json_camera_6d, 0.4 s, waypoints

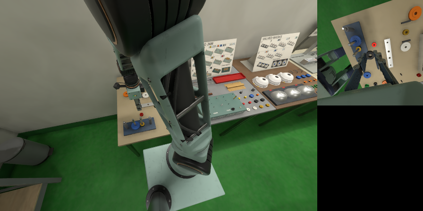R -122 0 652, 1 56 83, -23 -81 55, 27. Base. Camera 704, 0 -56 -83
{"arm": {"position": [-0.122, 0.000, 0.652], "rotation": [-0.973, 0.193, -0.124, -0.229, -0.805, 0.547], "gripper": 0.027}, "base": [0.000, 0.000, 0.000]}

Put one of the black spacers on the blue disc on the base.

{"arm": {"position": [-0.156, 0.061, 0.611], "rotation": [-0.973, 0.193, -0.125, -0.229, -0.800, 0.554], "gripper": 0.018}, "base": [0.000, 0.000, 0.000]}
